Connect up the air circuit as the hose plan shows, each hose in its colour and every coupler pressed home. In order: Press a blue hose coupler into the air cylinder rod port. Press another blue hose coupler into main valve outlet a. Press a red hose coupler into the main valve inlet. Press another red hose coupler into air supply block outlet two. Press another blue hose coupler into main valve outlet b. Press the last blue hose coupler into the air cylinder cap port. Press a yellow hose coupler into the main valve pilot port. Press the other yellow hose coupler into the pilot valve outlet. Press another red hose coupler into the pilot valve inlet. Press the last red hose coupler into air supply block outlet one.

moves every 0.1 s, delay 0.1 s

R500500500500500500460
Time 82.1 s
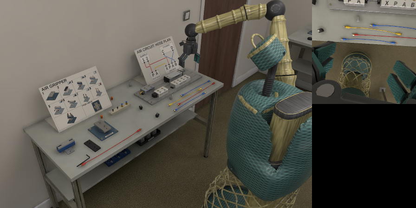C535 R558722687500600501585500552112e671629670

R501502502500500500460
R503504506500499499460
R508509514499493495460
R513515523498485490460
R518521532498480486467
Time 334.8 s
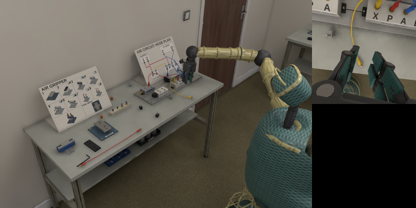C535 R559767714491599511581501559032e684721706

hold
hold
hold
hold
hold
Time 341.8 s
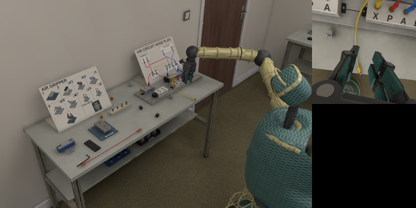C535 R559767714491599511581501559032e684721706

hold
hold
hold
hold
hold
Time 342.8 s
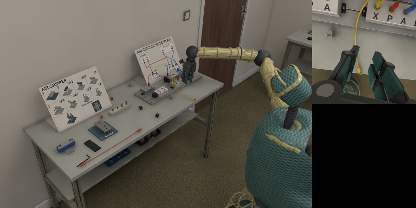C535 R559767714491599511581501559032e684721706

hold
hold
hold
hold
hold
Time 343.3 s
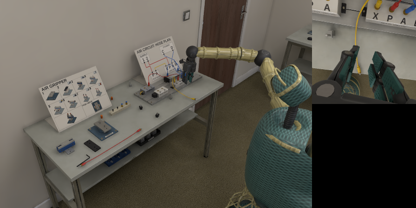C535 R559767714491599511581501559032e684721706

hold
hold
hold
hold
hold
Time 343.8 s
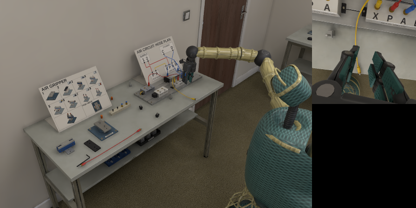C535 R559767714491599511581501559032e684721706

hold
hold
hold
hold
hold
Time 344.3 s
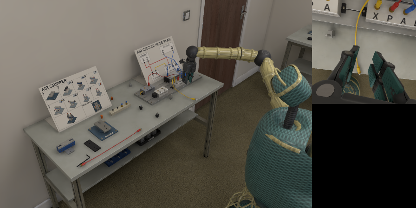C535 R559767714491599511581501559032e684721706

hold
hold
hold
hold
hold
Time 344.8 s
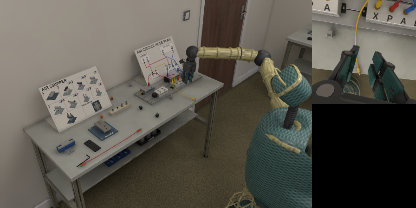C535 R559767714491599511581501559032e684721706

hold
hold
R500494499498498498492
R501489498496497495500
R501487494492494489500
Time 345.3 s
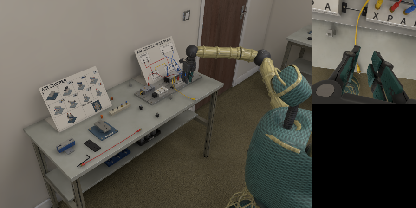C535 R559766714493599509579500561024e683721706

R502488491487491483500
R503493488484489480500
R504499486482487478500e457481485
R505506485482487477500e453475480
R504511484483488477500e452478478
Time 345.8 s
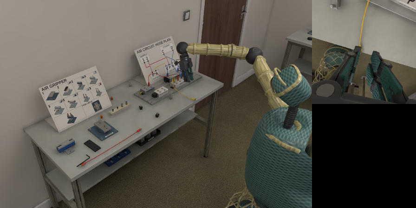C535 R562763709526595485565494576024e667715702

R505520485484489479500e455487481
R506527488485490481500e458490481
R506533489487490483500e456488477
R506539489488491485500e453490474
R506537491491493487500e457494475
